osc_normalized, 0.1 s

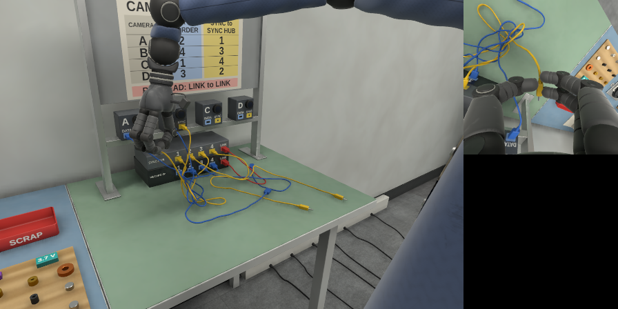R 809 105 992, -8 20 -98, -54 81 21, 3, tips 0 -16 158, 15 8 160, -15 13 160. Base. Camera 63 336 1296, 78 -50 -38, -53 -85 2

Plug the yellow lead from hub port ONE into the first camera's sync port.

[0.082, -0.020, 0.018, 0.016, 0.008, -0.211, 1.00, 0.000, 0.000, 0.000, 0.000, 0.000, 0.000, 0.000, 0.000, 0.000, 0.000, 0.000, 0.000]
